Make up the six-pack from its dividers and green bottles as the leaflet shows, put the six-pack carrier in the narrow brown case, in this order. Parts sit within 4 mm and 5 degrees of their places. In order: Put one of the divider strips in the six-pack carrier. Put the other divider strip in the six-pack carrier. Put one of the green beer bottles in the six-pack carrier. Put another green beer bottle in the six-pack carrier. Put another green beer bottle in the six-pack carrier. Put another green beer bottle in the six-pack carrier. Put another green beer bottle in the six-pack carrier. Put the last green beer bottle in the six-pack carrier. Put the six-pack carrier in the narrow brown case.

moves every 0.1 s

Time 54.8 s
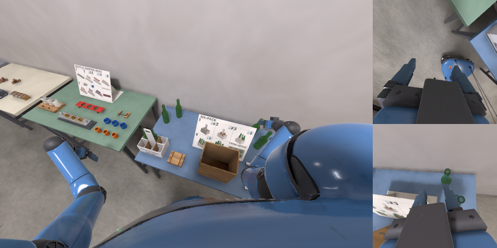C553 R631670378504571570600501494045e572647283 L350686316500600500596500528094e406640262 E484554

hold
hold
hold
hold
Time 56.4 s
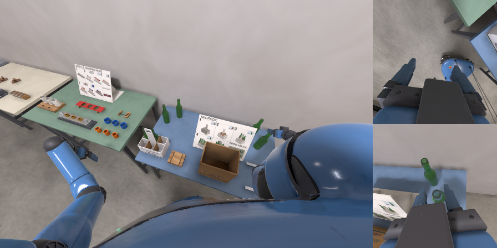C553 R653684371504571571600500494045e585642284 L350686316500600500596500528094e408640262 E484554

hold
R500500500
R501502500
R501512500
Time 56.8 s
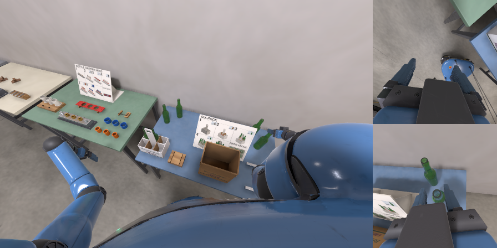C553 R653685371504571570600500494045e585642284 L351687316500600500596500528094e408640262 E484554

R501521501
R501522501
R500518500500500499460
R500510500500500499460
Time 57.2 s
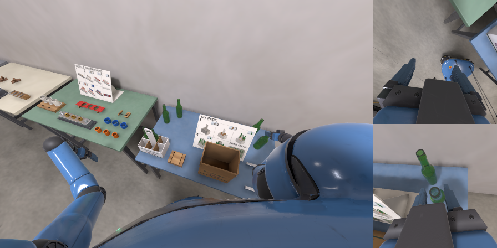C553 R653694371504571570600500494045e585642285 L351687316500600500596500528094e408640262 E484554

R500504500500500500460
R500501500501500500461
hold
hold
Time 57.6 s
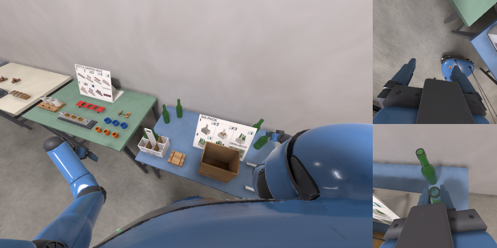C553 R653694372504570571600500494027e586642285 L351687316500600500596500528094e408640263 E484554

hold
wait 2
R500486499
R500469499
R501454501500501500500
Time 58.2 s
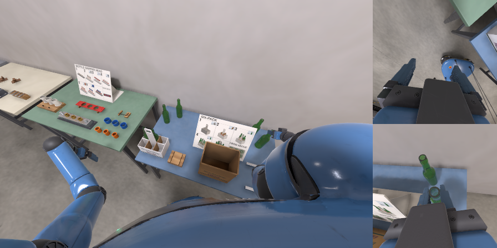C553 R653686371504571570600500494027e585642284 L350687316500600500596500528094e408640262 E484554

R500446500
R500442500
R501443500
R501444501501501500500
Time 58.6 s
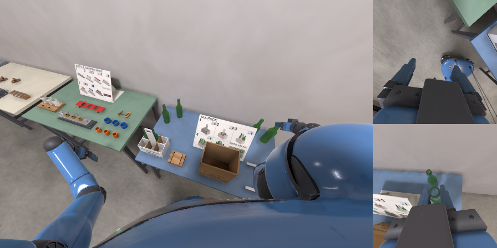C553 R653662371505571570600500493027e587641285 L351687316500600500596500528094e408640262 E484554

R501444501
R500443501
R499444499
R496449490501501499500
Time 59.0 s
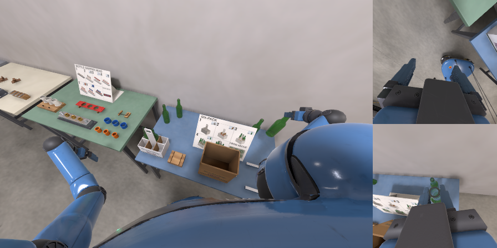C553 R653638371505571570600500492027e592637289 L350687316500600500596500528094e408640262 E484554

R492458480
R484475467
R475491460
R463501468
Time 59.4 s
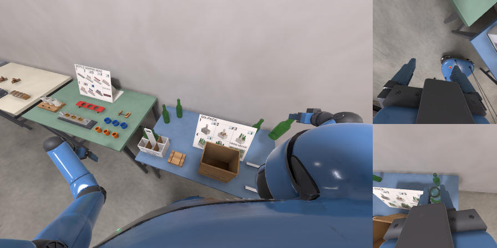C553 R644630357507571571600500491027e590640285 L350686316500600500596500528094e408640262 E484554

R453505481500501500500
R447507495
R445507504
R445507507
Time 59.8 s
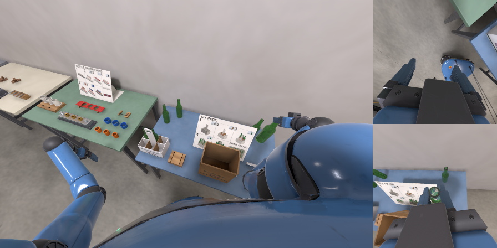C553 R621633355508571570599499490027e575648279 L351687316500600500596500528094e408640262 E484554

R446507506
R446507505501500501500
R446507505
R446507505
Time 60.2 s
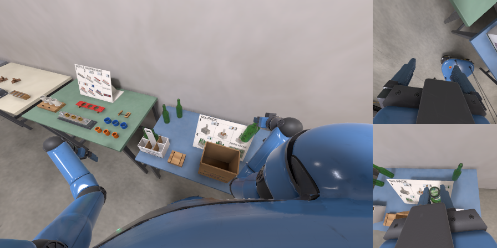C553 R597636358508570571599500489027e560652273 L350687316500600500596500528094e408640263 E484554

R446507505
R446507506
R447506506
R447506505500500500500
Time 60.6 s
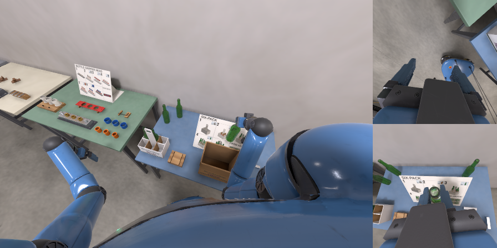C553 R577639360508570571599500489027e551654265 L351687316500600500596500528094e408640262 E484554

R446507505
R446507505
R447507505500500501500
R447507506
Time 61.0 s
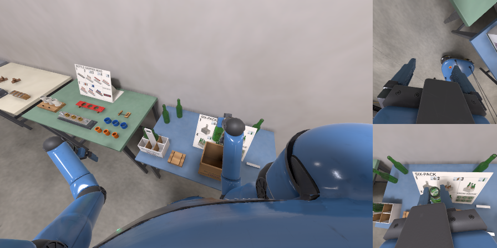C553 R550643363509570570599499488027e548654261 L351687316500600500596500528094e408640263 E484554

R446507506
R446507506
R447507506
R447506505
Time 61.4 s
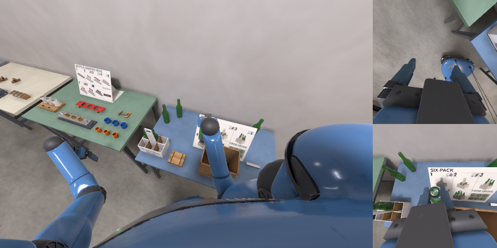C553 R527647366509570570599500488027e546654265 L351687316500600500596500528094e408640262 E484554

R446506505500500501500
R446507506
R447507506500500500500
R447506505
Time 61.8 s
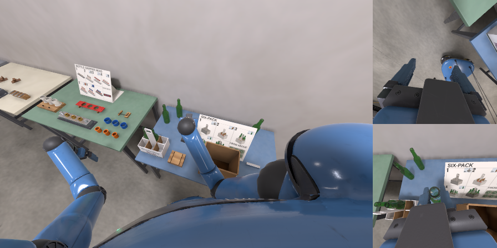C553 R503650369509570571599499487027e538653272 L351687316500600500596500528094e408640262 E484554

R447506505
R447507505500500501500
R447507505
R447506505
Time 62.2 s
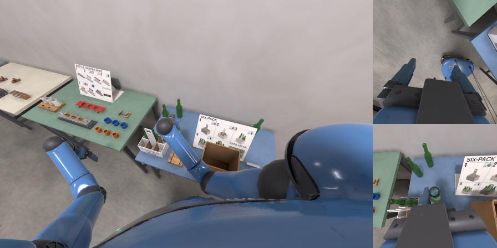C553 R479653371509570570599500487027e527649280 L351687316500600500596500528094e408640262 E484554

R447507505
R448509505500500500500
R453512505
R469517503
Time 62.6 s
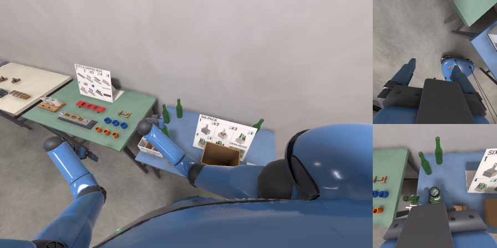C553 R460657373510570571599500486027e513643286 L351687316500600500596500528094e408640262 E484554

R486520501
R497514500
hold
hold
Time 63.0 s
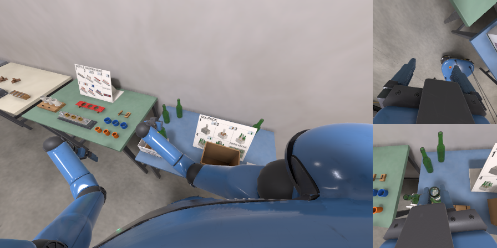C553 R456663374509570570599500487027e512642286 L350687316500600500596500528094e408640262 E484554

R501499500
R500500500
R499504499
R498507498
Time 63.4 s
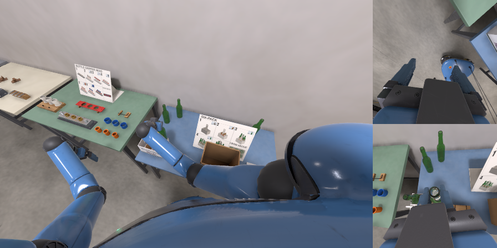C553 R456665374510570570599500487027e512642286 L351687316500600500596500528094e409640262 E484554

R497507497
R496505497
R495504496
R494504496
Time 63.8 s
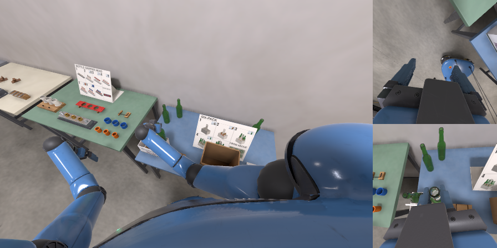C553 R453667372510570570599500487027e511642285 L351687316500600500596500528094e408640262 E484554

R496506498
R499509500
R501518500
R502528500
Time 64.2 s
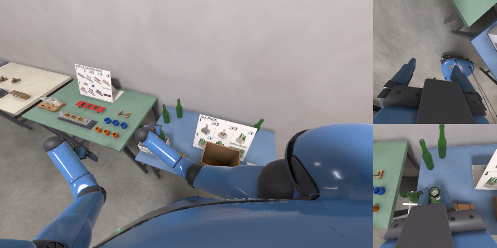C553 R453674372510570571599500486027e512642285 L351687316500600500596500528094e408640262 E484554

R503537500
R502542500
R501537500
R500527499500500500517
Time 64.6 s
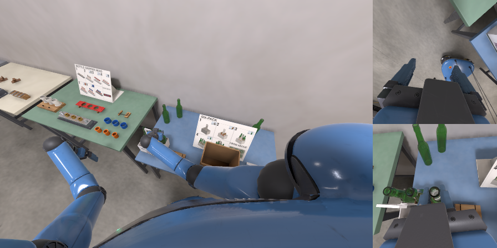C553 R453691373510570571599500486027e512643284 L351687316500600500596500528094e408640262 E484554

R500515499
R500505499
R501501499
hold
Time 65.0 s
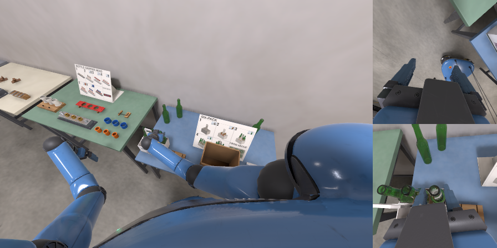C553 R453694372510570571599500486044e512643285 L351687316500600500596500528094e408640263 E484554

hold
hold
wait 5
R500499499
hold
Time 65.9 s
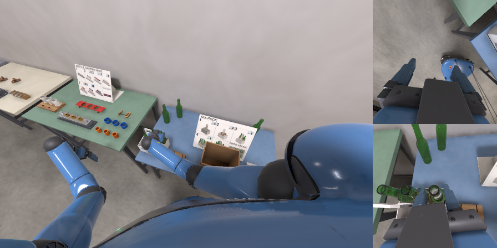C553 R453694372510570571599500486044e512643284 L351687316500600500596500528094e408640262 E484554

hold
hold
R501484500
R502467501
R507456502499501500500
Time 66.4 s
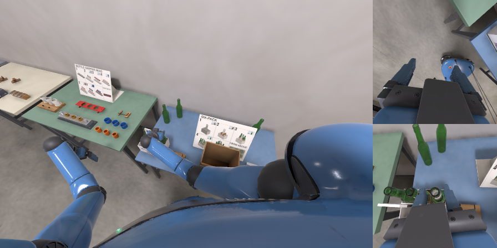C553 R454687372509570571599500487044e513643284 L351687316500600500596500528094e408640262 E484554

R513451503498501500500
R522452504498501500500
R531456507498502500500
R540466509
